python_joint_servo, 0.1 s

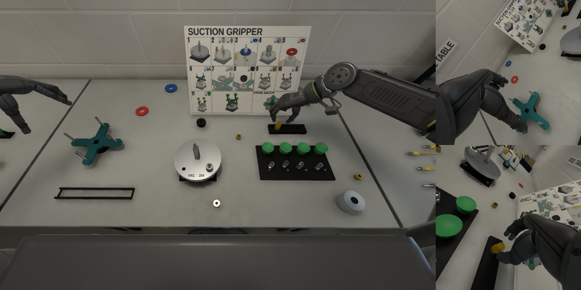R joints 81 62 -89 97 112 -57 -49, 507 -226 65, 1 0 -100, 26 97 0, 34, tips 13 16 105, 20 62 105, 5 62 105, -9 34 56, -18 34 49. L joints 92 103 -72 121 104 -70 -6, 382 397 222, 0 0 -100, -90 43 0, 81, tips 13 10 103, 18 -89 104, 3 -90 105, -11 -90 102, -24 -88 86. Torso joints 689. Base. Head 0 57. Camera 122 1 496, 54 0 -84, 0 -100 0
right.servo_j([1.420, 1.079, -1.549, 1.695, 1.954, -0.991, -0.853])
right.gripper.move(0.034)
right.move_thumb(0.013, 0.016, 0.105)
right.move_index(0.020, 0.062, 0.105)
right.move_middle(0.005, 0.062, 0.105)
right.move_ring(-0.009, 0.034, 0.056)
right.move_little(-0.018, 0.034, 0.049)
left.servo_j([1.610, 1.800, -1.257, 2.114, 1.817, -1.230, -0.106])
left.gripper.move(0.081)
left.move_thumb(0.013, 0.010, 0.103)
left.move_index(0.018, -0.089, 0.104)
left.move_middle(0.003, -0.090, 0.105)
left.move_ring(-0.011, -0.090, 0.102)
left.move_little(-0.024, -0.088, 0.086)
torso.move(0.689)
base.move(0.000, 0.000, 0.000)
head.move(0.001, 0.999)

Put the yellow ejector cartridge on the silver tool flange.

right.servo_j([1.414, 1.075, -1.551, 1.689, 1.954, -0.989, -0.856])
right.move_index(0.019, 0.062, 0.105)
right.move_ring(-0.009, 0.034, 0.055)
